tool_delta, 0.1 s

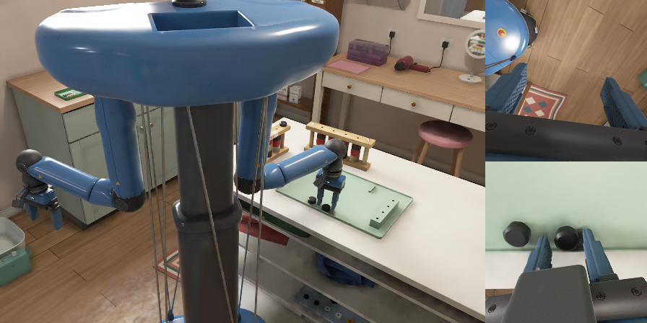R 320 936 1259, 0 100 0, 87 0 -49, 42. L -623 904 1103, 0 100 0, -90 0 43, 94. Base. Camera 1768, 1 52 86, 100 -2 0

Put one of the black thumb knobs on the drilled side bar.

R500500507500500500500 L500500500 B500500500
